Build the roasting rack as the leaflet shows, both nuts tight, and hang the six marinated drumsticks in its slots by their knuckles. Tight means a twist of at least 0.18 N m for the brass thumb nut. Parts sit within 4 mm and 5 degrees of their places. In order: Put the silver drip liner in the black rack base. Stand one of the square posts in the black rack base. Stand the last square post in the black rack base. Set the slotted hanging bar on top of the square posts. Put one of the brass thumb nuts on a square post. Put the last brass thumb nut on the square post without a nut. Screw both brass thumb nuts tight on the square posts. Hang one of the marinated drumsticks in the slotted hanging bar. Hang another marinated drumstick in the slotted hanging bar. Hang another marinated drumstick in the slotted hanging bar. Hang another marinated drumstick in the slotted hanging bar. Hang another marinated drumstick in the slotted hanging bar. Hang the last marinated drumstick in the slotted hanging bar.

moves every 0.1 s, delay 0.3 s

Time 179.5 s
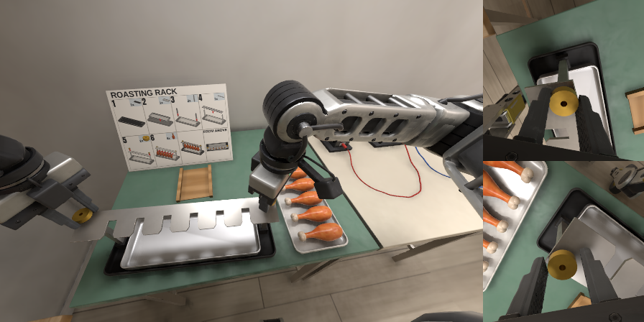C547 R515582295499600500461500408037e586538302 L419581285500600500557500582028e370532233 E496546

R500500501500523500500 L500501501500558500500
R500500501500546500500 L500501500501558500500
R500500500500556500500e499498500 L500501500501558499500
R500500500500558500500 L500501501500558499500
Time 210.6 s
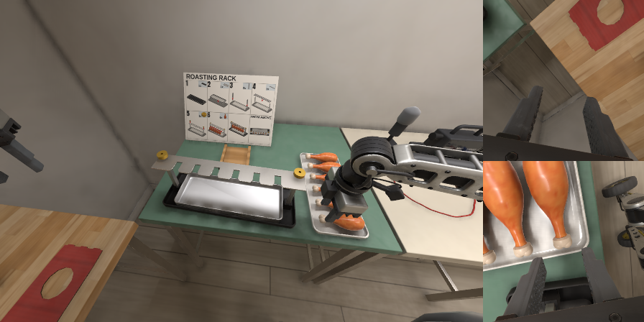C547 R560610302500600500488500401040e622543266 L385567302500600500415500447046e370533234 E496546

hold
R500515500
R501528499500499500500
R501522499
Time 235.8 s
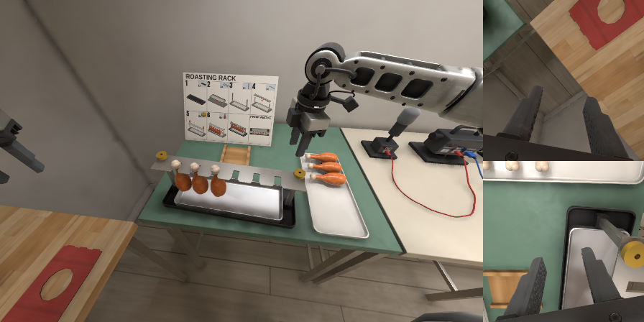C547 R548584338499600500507500400040e603531291 L385567302500600500415500447046e370533234 E496546

R525548508500510500500
R518534505501507500500
R508515502
hold
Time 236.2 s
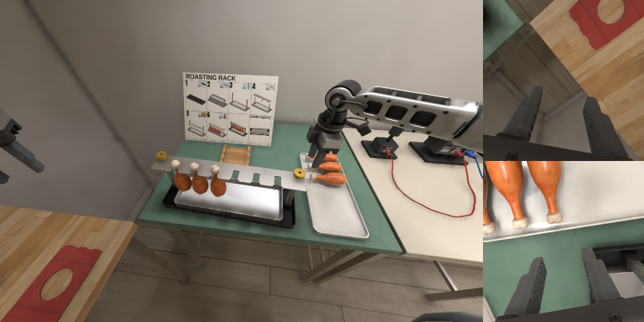C547 R562603342500600500491500400040e607539287 L385567302500600500415500447046e370533234 E496546

R499500500
hold
R500500500
R500502500
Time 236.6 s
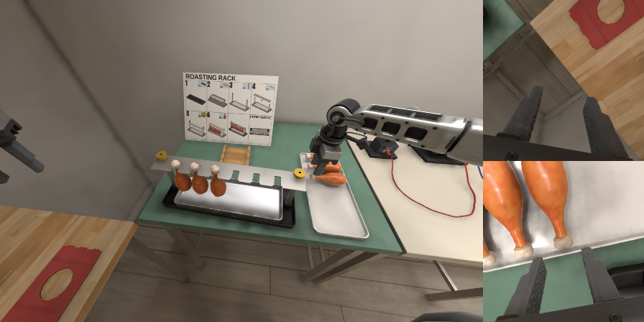C547 R565609343500600501487501401040e608541286 L385567302500600500415500447046e370533234 E496546

R501513500500499500500
R501525499499498500497
R500529499e495507503
R500525500500500500497
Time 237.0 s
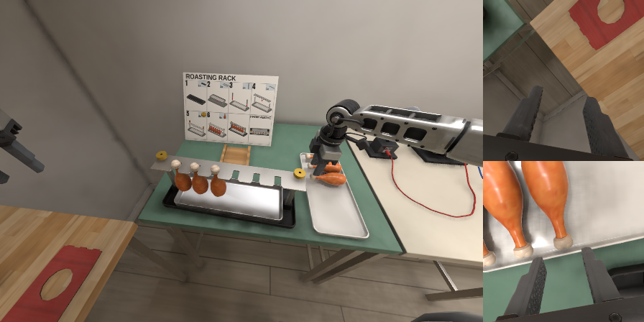C547 R565614343500600500488500401039e608542286 L385567302500600500415500447046e370533234 E496546

R500513500
R500504500500500500497
hold
R500500500501500500497
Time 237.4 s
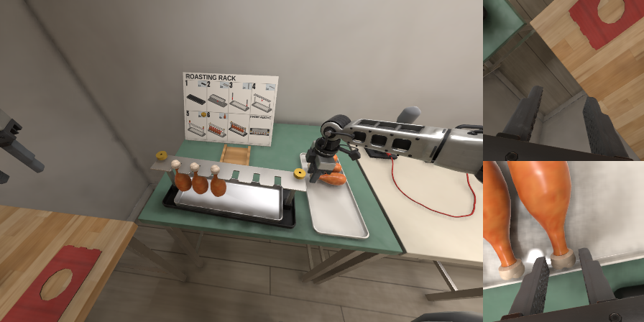C547 R565622343500600500488500401034e606545287 L385567302500600500415500447046e370533234 E496546

hold
R500500500500500500497
hold
R500497500500500500497
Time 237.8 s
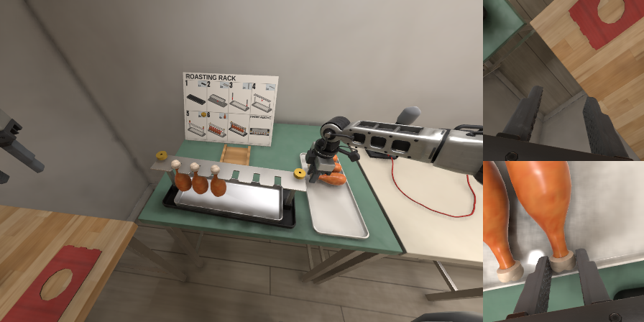C547 R565622343500600501488501401028e606545287 L385567302500600500415500447046e370533234 E496546

R502483500
R504466500
R507457499
R510456499
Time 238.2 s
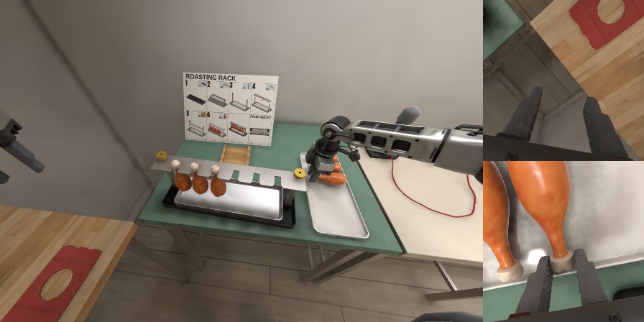C547 R565619343500600500488500401025e607544287 L385567302500600500415500447046e370533234 E496546

R513456499
R515457498
R515460498
R512466498
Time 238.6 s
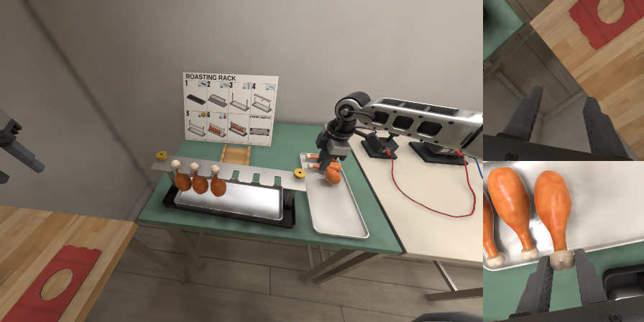C547 R570600343499600501488501401025e611537283 L385567302500600500415500447046e370533234 E496546

R507480499
hold
hold
R500500500
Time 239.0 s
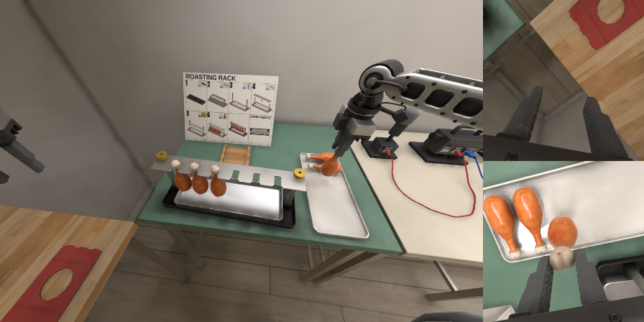C547 R575586342499600501488500401025e614532281 L385567302500600500415500447046e370533234 E496546

R498499497500499500500
R489499481500493500500
R479498463500487500500
R473497451500484500500
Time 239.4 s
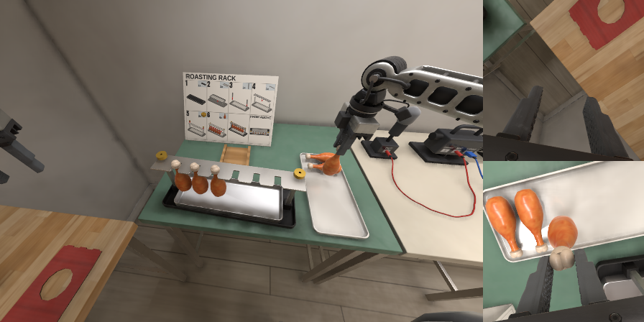C547 R574586340500600500490500400025e614532280 L385567302500600500415500447046e370533234 E496546

R470497446500482500500e509496486
R468498445499481500500e506496491
R466497447499481500500e501498498
R461496451499481500500e494498510
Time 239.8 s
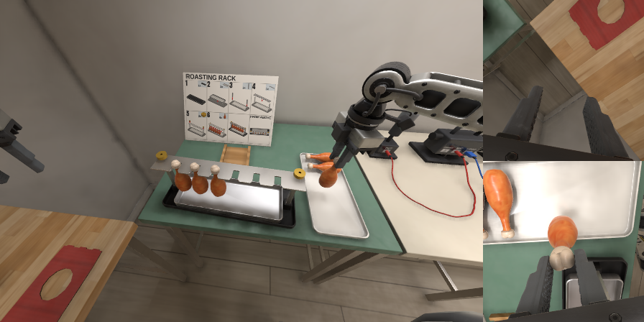C547 R564585322500600501512501401025e618532274 L385567302500600500415500447046e370533234 E496546

R455495458499482500500e484497524
R448496474499486500500
R443497490499491500500
R441498502
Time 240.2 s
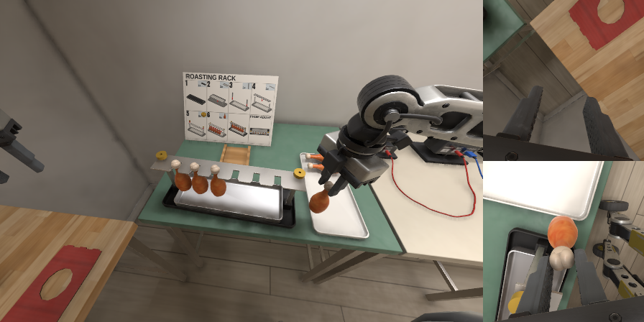C547 R544582299500600500542500409025e615529278 L385566302500600500415500447046e370533235 E496546

R441499508500499501500
R442499511
R442500512
R444500513500500500500
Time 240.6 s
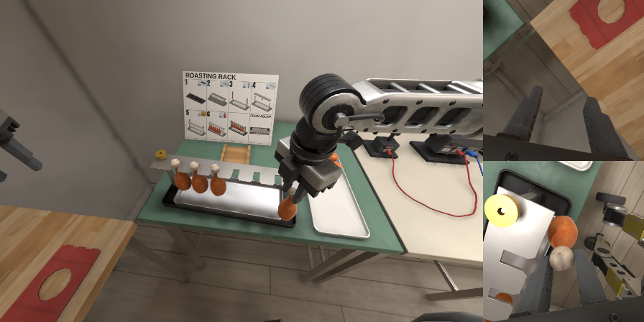C547 R518581300500600500547500412025e594529298 L385566302500600500415500447046e370533235 E496546

R449500513
R466500517
R485501520
R497501522
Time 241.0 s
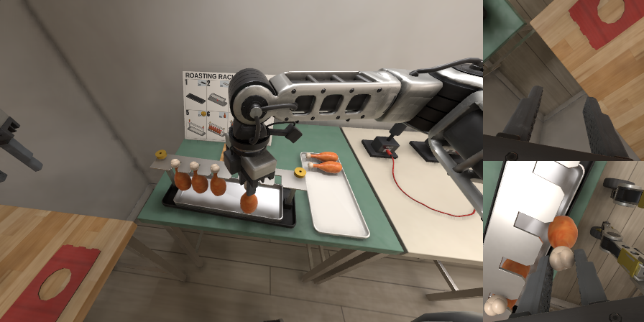C547 R498581305500600500547500412025e570529308 L385566302500600500415500447046e370533235 E496546

R502502521
R502504516
R502506511
R501504505
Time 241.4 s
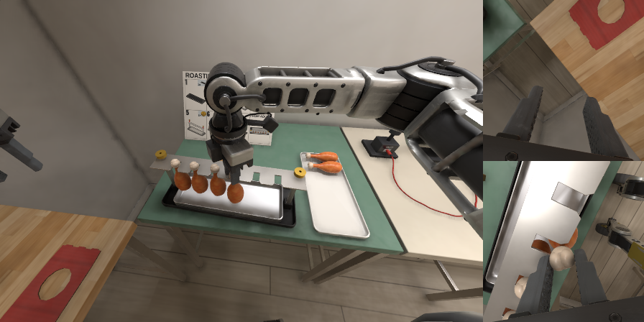C547 R494582314500600500547500412025e566529308 L385566302500600500415500447046e370533235 E496546

hold
hold
R500503500500500500515
hold
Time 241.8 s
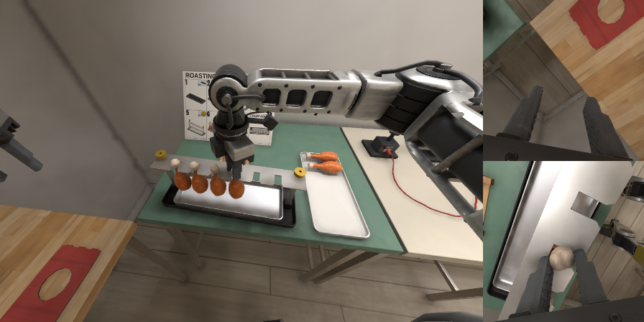C547 R494584316500600500547500412025e566530308 L385566302500600500415500447046e370533235 E496546

hold
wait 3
R504495501
R512483503500501500500
R525481509500505500500
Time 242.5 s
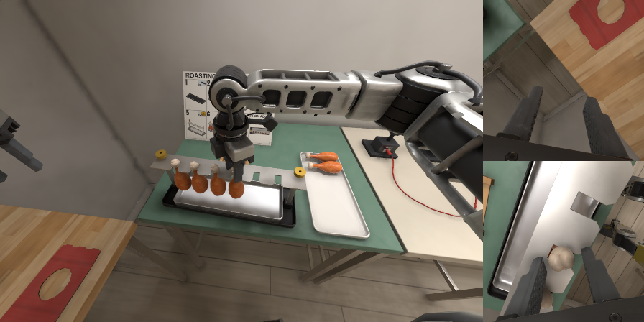C547 R494584316500600500547500412040e566530308 L385566302500600500415500447046e370533235 E496546

R539494519500508500500
R548506527500510500500
R551511529500512500500
R550512529500512500500
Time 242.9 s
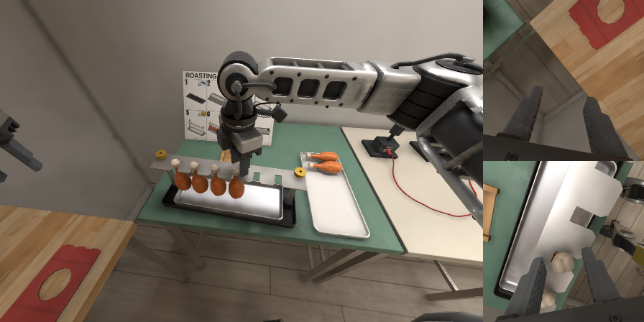C547 R503578319500600500543501410040e576528306 L385566302500600500415500447046e370533235 E496546

R550512529500511500500
R551512530500512500500
R551513530500512499500
R549516528500512499500
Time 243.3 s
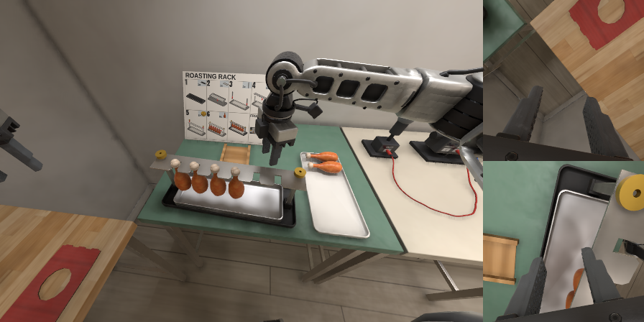C547 R524583332499600500526500404040e591531300 L385566302500600500415500447046e370533235 E496546

R547521527500512500500
R544528526500512500500
R540535524501512500500
R534537520501511499500
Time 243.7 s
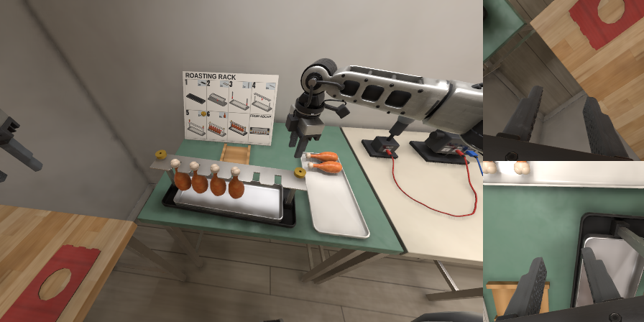C547 R547590345500600500508500400040e599534295 L385566302500600500415500447046e370533235 E496546

R527534516501509499500
R517524510501506500500
R507511504500503500500
R501502501
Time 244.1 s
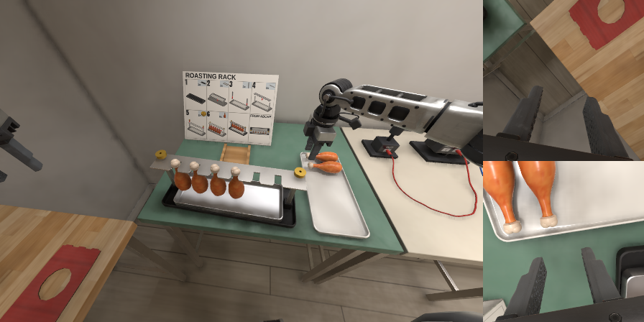C547 R563605355500600500491500400040e600541293 L385566302500600500415500447046e370533235 E496546

hold
hold
hold
hold
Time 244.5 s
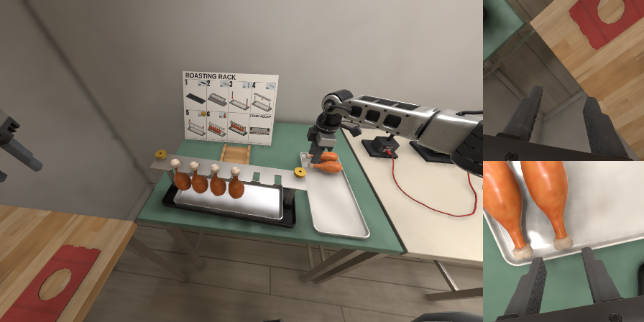C547 R567609357500600500487500401040e599542294 L385566302500600500415500447046e370533235 E496546

R500498500
hold
hold
R500499500
hold
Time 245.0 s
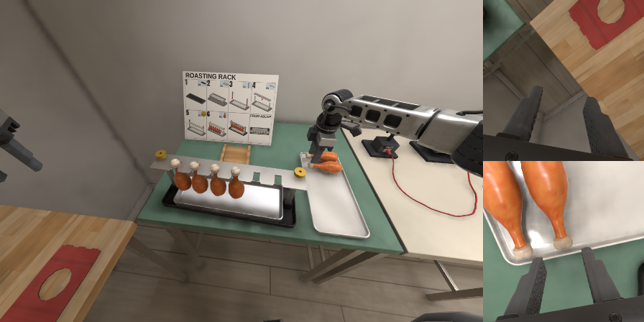C547 R567609357500600500487500401040e600542294 L385566302500600500415500447046e370533235 E496546

R500501500
R500511500
R501524500500500500497
R501529500e495509502
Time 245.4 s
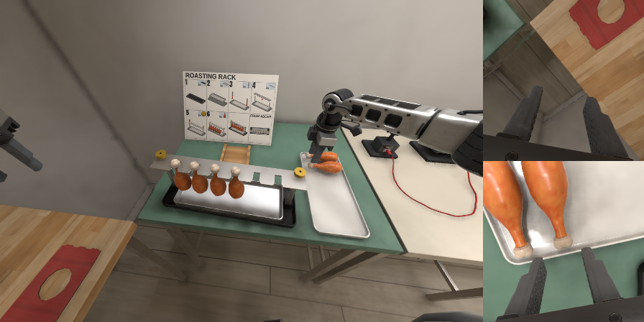C547 R567609357500600500487500401040e600542294 L385566302500600500415500447046e370533235 E496546

R500526500500499500497
R500516500
R500505500501500500497
R500500500
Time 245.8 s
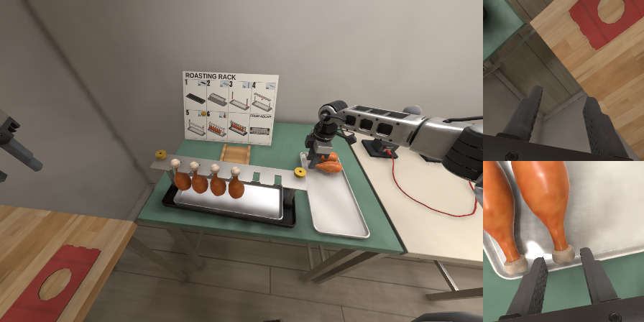C547 R567621357500600500488500401034e597545294 L385566302500600500415500447046e370533235 E496546

R500500500500500500497
R500500500
R500500499500500500497
hold
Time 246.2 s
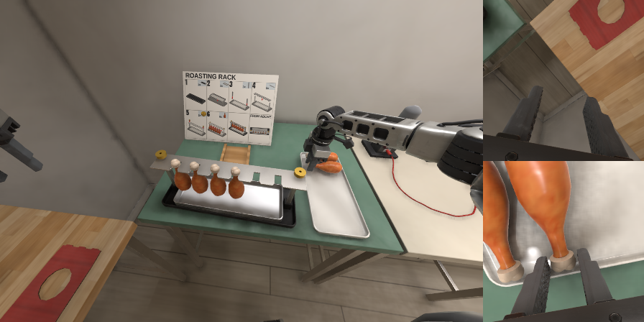C547 R567621357500600500488500401028e597546294 L385566302500600500415500447046e370533235 E496546

R500500500500500500497
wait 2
R501490500
R503474500
R506461500
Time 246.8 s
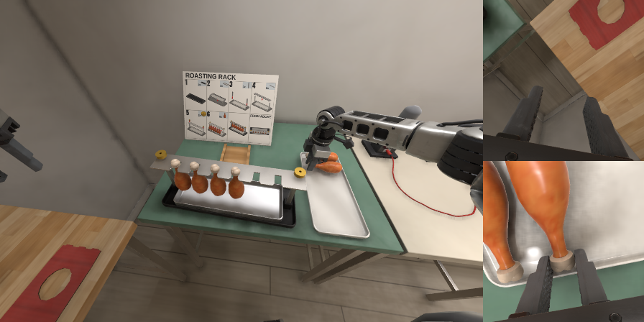C547 R567621357500600500488500401025e597546294 L385566302500600500415500447046e370533235 E496546

R508456499
R511456498
R514456498
R515458498
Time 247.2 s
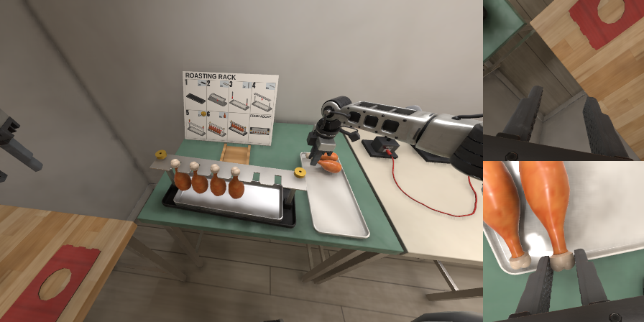C547 R569609357500600501488501401025e601540292 L385566302500600500415500447046e370533235 E496546

R514462498
R510473499
R504488500
hold
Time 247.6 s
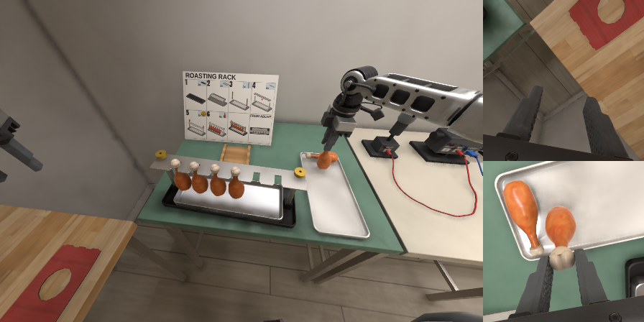C547 R575590356500600501488501401025e606533289 L385566302500600500415500447046e370533235 E496546

R500500500
hold
R495499489500497501500
R486498469500492503500
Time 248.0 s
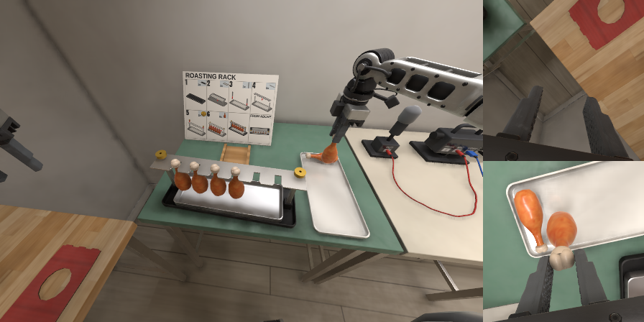C547 R577585355500600500488500401025e606532289 L385566302500600500415500447046e370533235 E496546

R480497453500488504500
R476497446500486505500
R474498444499485505500e521499473
R474498443499484505500e516498476
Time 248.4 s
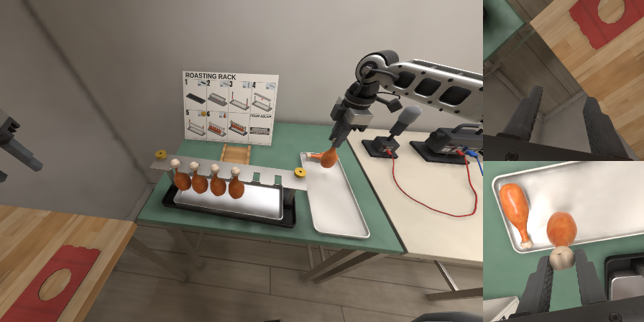C547 R570584341495600501501501400025e612532283 L385566302500600500415500447046e370533235 E496546

R474497443499484503500e513498480
R472497444499484502500e508499486
R467497448499484501500e501499498
R460496453499485500500e493498512
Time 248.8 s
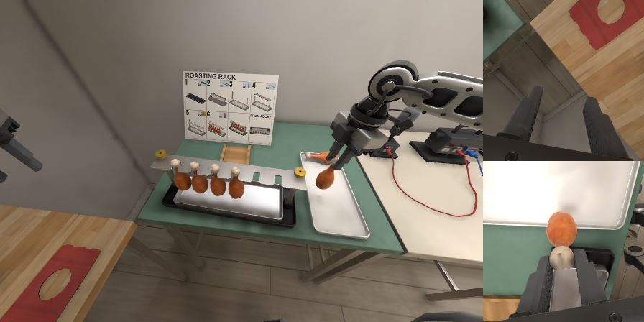C547 R559583316490600498525501403025e620532272 L385566302500600500415500447046e370533235 E496546

R453495466499487500500e481497530
R446496483499491500500e468497545
R443498497499495500500
R443499506
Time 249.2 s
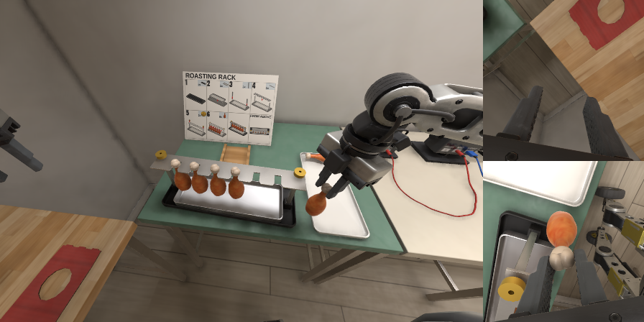C547 R541581298491599496544501410025e616531277 L385566302500600500415500447046e370533235 E496546

R445500511
R447500513500500501500
R459500515
R478500518
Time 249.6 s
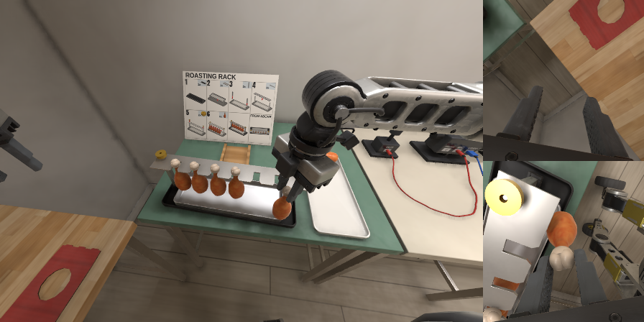C547 R519581300491599495547500412025e596530297 L385566302500600500415500447046e370533235 E496546

R494501521501500499500
R502502522503500495500
R503503519504500493500
R502506513504500495500
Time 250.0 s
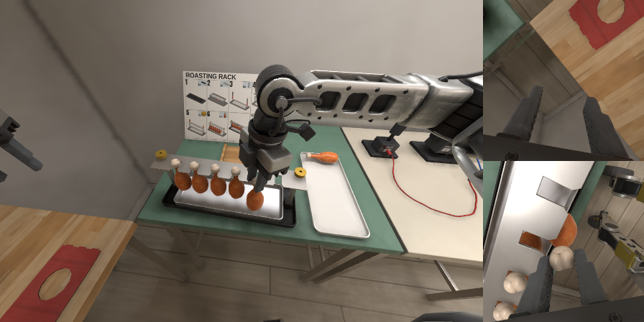C547 R508581309493600496547500412025e584530303 L385566302500600500415500447046e370533235 E496546

R501506507502500497500
hold
hold
R500500500
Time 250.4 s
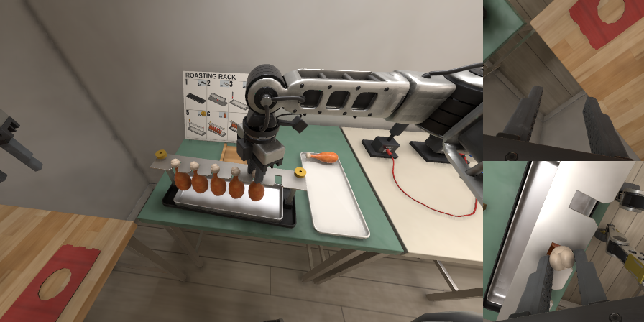C547 R508583314500600500547500412025e580530305 L385566302500600500415500447046e370533235 E496546

hold
R500500500500500500515
hold
hold
hold
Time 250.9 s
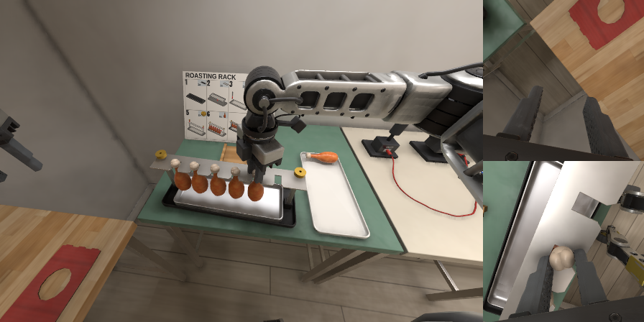C547 R508583314500600500547500412040e580530305 L385566302500600500415500447046e370533235 E496546

hold
hold
R504494501
R511481503500501500500
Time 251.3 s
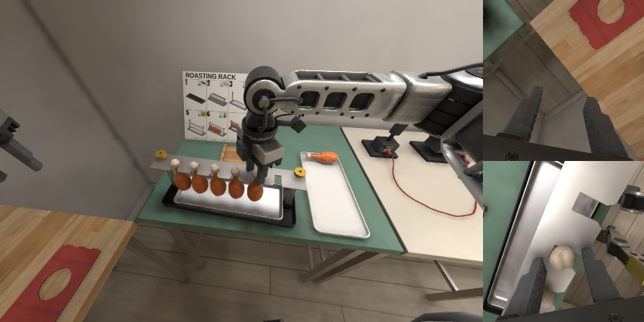C547 R508583314500600500547500412040e580530305 L385566302500600500415500447046e370533235 E496546

R522481513500504500500
R534495528500508500500
R540507538500511500500e527501487
R542511541500512500500
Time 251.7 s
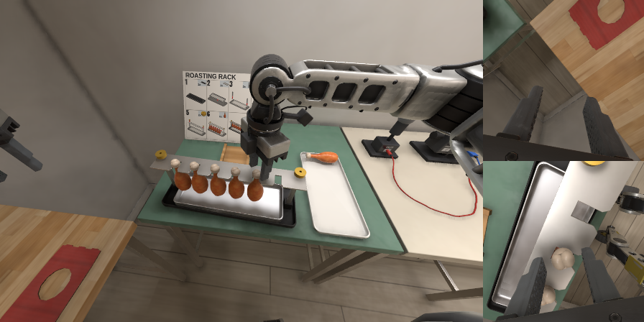C547 R513578317500600500545500411040e584527303 L385566302500600500415500447046e370533235 E496546

R541511541500512500500
R541512540500511500500
R542512541501511500500
R542513541501512499500
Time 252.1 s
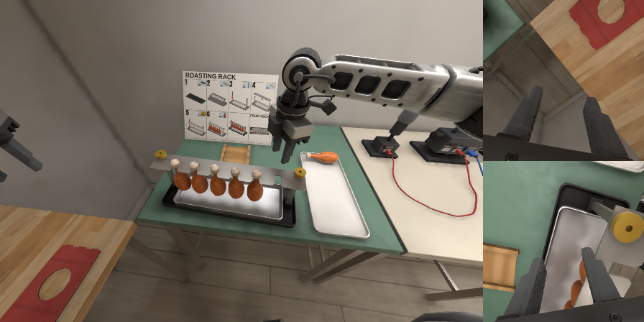C547 R531582334499600500528500404040e594529298 L385566302500600500415500447046e370533235 E496546

R540516540501512499500
R538521539500512500500
R536529536500512500500
R533536533501512499500
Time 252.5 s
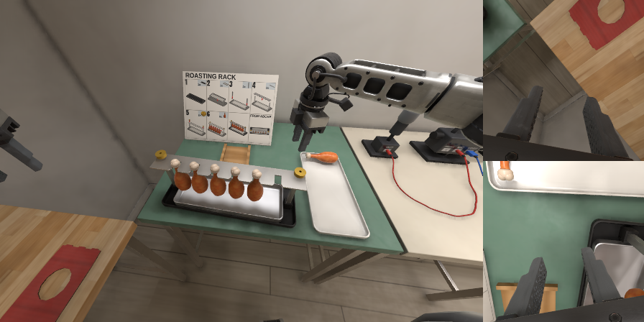C547 R550588352500600500511500401040e596532297 L385566302500600500415500447046e370533235 E496546

R528537528501511499500
R521534523501509500500
R513525515501506500500
R505511506501503499500
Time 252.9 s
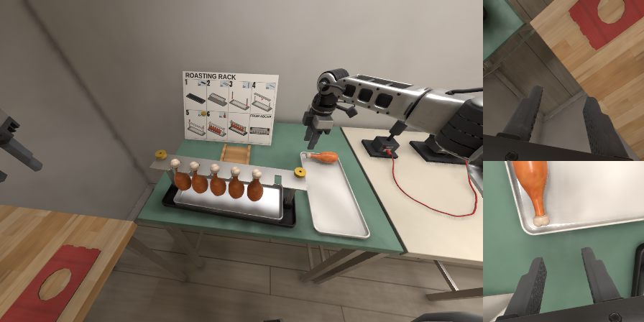C547 R565602366500600499493499400040e590538300 L385566302500600500415500447046e370533235 E496546

R500502502
hold
hold
R500514500
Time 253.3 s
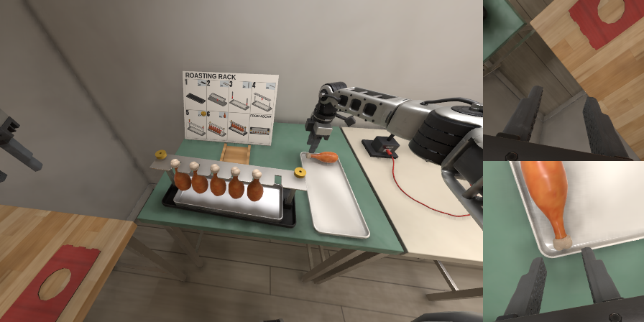C547 R568608370500600500487500401040e586542301 L385566302500600500415500447046e370533235 E496546

R501526500500499500497
R501529500
R500524500500500500497
R500514500
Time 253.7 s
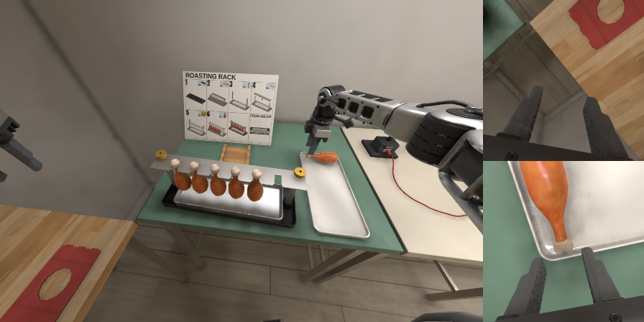C547 R569614370500600500488500401037e585544302 L385566302500600500415500447046e370533235 E496546

R500505500501500500497
hold
R500500500500500500497
hold
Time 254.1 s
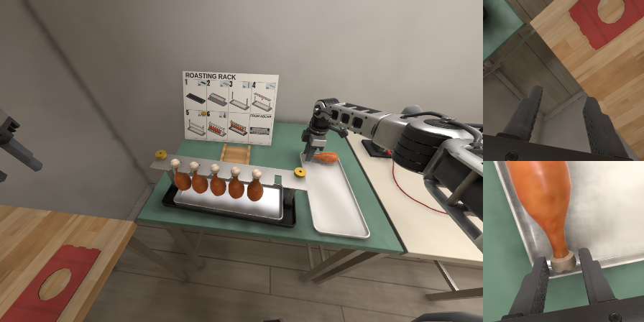C547 R569621370500600501488501401031e583548302 L385566302500600500415500447046e370533235 E496546

R499499500500500500497
hold
R501500500500500500497
hold
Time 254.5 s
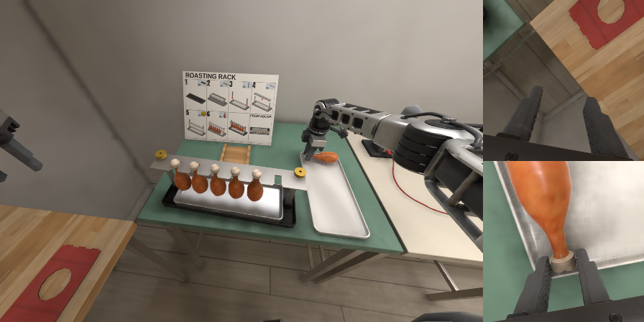C547 R568621370500600501488501401026e583548302 L385566302500600500415500447046e370533235 E496546

hold
R502483500
R504465500
R507456499
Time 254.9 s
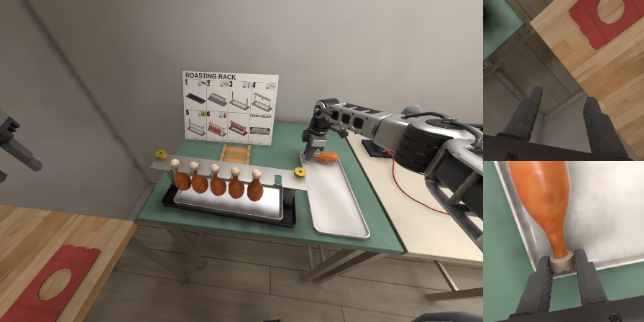C547 R569621370500600501488501401025e583548302 L385566302500600500415500447046e370533235 E496546

R510456498
R513455499
R514456498
R514460498
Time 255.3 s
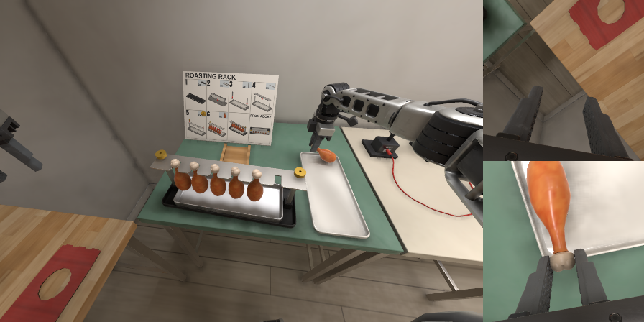C547 R572604370500600501488501401025e589539300 L385566302500600500415500447046e370533235 E496546

R513466498
R508480499
hold
R500500500
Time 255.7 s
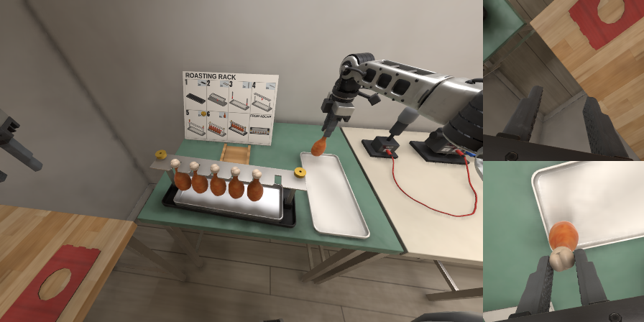C547 R578586369500600501488501401025e594532298 L385566302500600500415500447046e370533235 E496546

hold
R499500497500499500500
R493499483500496499500
R487499466500492498500
R484498454500490497500e530495477
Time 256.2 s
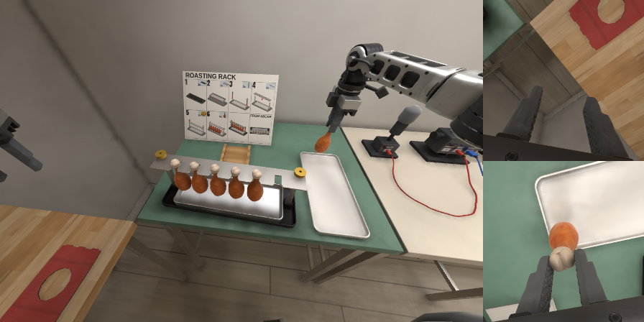C547 R578585369500600501488501401025e594531298 L385566302500600500415500447046e370533235 E496546

R481498447499489496500
R478498443499488496500
R478498442500487497500
R479498442500487498500
